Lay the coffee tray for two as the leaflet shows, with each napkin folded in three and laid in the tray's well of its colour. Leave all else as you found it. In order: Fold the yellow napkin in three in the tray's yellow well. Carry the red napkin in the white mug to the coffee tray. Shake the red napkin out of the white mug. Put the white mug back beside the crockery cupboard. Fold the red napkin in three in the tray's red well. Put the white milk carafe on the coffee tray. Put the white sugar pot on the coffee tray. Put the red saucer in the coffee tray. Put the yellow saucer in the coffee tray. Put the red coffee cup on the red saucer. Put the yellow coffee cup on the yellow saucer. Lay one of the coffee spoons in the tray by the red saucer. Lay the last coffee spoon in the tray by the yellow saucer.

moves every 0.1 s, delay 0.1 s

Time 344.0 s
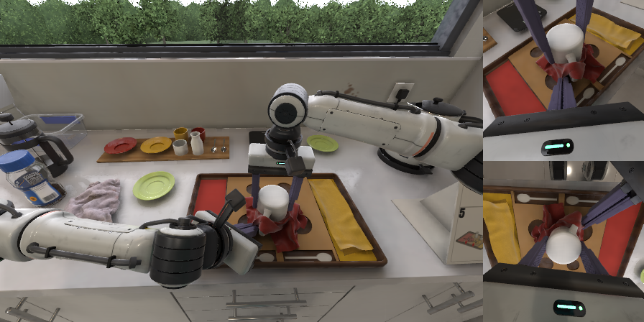C539 R520598328500600499400501509076e589539301 L508609319540572556582500442002e405561287 E497539

L499505511
L498505511
hold
L498503505
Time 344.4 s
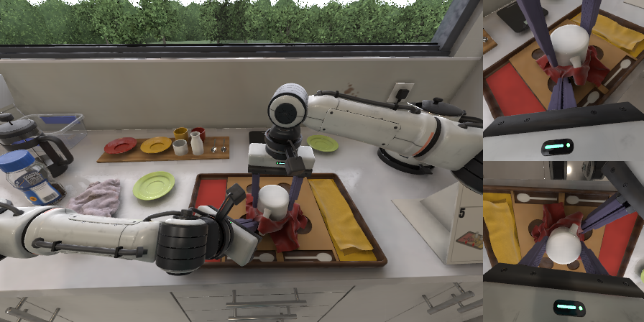C539 R520598328501600499400501510076e589539301 L508609323540572556582500442002e405561287 E497539

hold
L498504504
hold
hold
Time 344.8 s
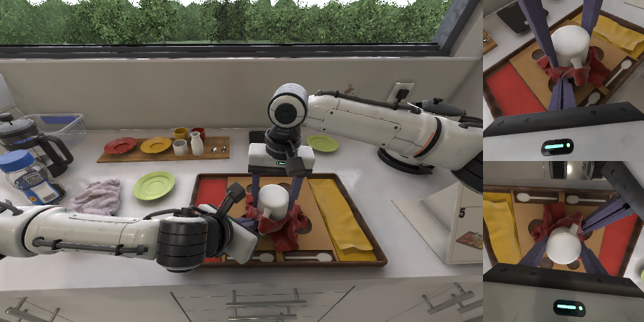C539 R520598328501600499400501510076e589539301 L508609323540572556582500442002e405561287 E497539

hold
hold
hold
hold
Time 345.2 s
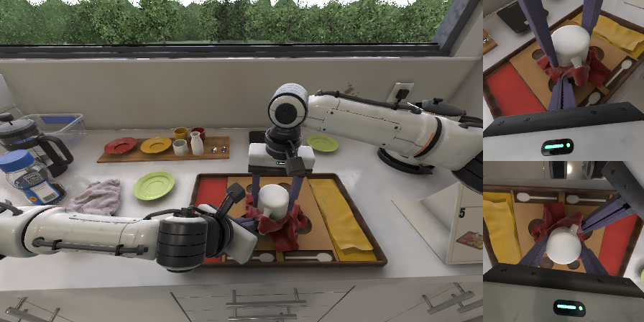C539 R520598328501600499400501510076e589539301 L508609323540572556582500442002e405561287 E497539

R502505500499499502500
R503504501498499504500
R504503501498499506500
R504503502498499506500
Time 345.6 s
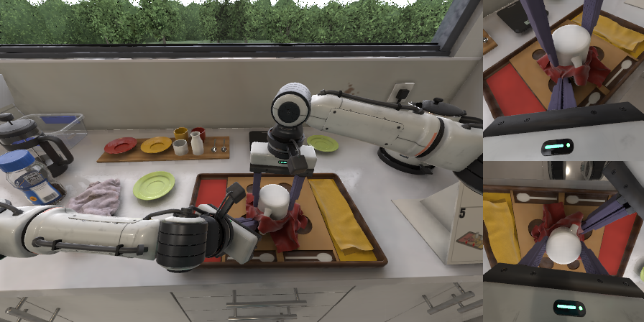C539 R520598328497600498401497510076e591540300 L508609323540572556581500442002e405561287 E497539

R504503502498498506500 L498505504
R504503502498498506500 L498506504
R505503502498498506500
R504502502498499506500
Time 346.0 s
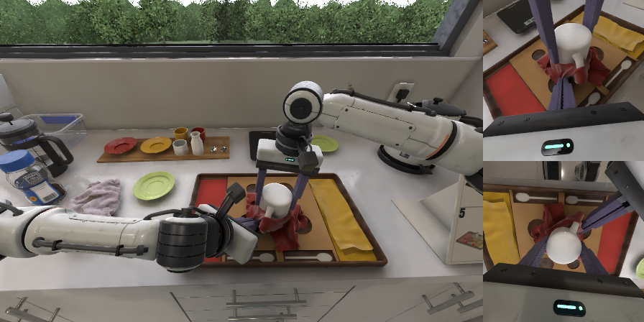C539 R521597329490599495401491510076e595541298 L508609323540572556581500442002e405561287 E497539

R504502502498499506500
R505502502498499506500 L498505503
R505502502498499506500
R505502502498498506500
